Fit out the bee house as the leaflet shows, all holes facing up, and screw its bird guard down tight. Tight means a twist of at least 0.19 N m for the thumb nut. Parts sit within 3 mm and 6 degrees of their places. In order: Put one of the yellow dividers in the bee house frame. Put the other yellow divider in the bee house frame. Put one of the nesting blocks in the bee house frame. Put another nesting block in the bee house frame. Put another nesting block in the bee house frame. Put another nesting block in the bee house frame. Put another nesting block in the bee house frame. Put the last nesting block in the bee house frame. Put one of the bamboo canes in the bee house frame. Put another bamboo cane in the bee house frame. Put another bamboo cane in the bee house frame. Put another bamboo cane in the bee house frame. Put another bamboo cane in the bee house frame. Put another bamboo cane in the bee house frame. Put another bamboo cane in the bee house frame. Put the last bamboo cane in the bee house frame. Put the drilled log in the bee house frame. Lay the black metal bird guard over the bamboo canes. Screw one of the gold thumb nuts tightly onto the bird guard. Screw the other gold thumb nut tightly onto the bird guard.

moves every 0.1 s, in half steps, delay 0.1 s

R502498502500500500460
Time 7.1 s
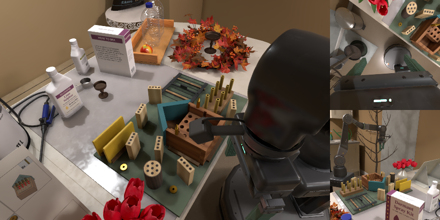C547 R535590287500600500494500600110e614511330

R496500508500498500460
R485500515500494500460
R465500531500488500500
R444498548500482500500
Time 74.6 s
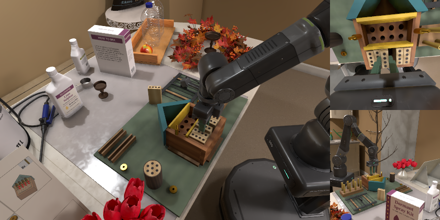C547 R534637357500600500557500582021e599514345

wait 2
R502498500500500500515
R502500500500500500509
hold
R500498500
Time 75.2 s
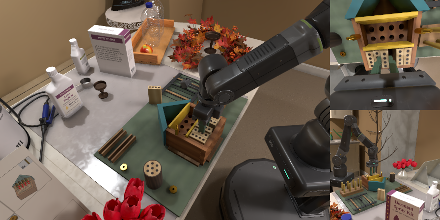C547 R534638357500600500557500582030e598514345

hold
hold
R502498500500500500507
R498488504500498500500
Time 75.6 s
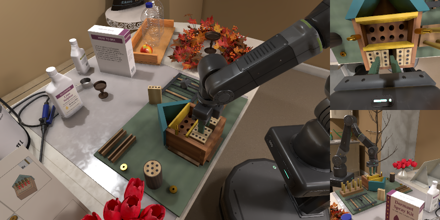C547 R534638357500600500557500582030e598514345

R490478514500496500500
R473476537500490500500
R454478560500484500500
R439486580500480500500
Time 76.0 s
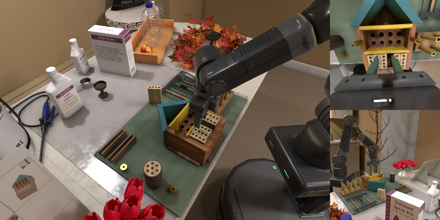C547 R529634363500600500552500585037e598514346

R429492592500478500500
R427496595500476500500
R427498595500476500500
R427498593502476502500
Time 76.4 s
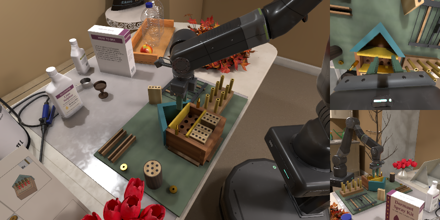C547 R512632386501600499535500594037e582521356

R427500593502476502500
R429500594502476500500
R431500592502476500500
R441502578500480502500
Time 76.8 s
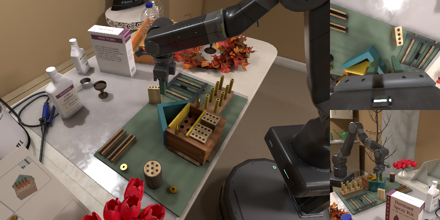C547 R498633404501600500519500598037e572529364

R454504560500484502500
R471510537502490502500
R485516517502494502500
R496518506
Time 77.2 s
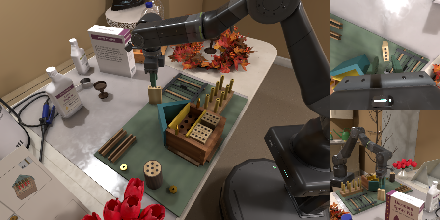C547 R490635416500600500509500600037e563539372

R502518500
R502510498
R502502498
hold
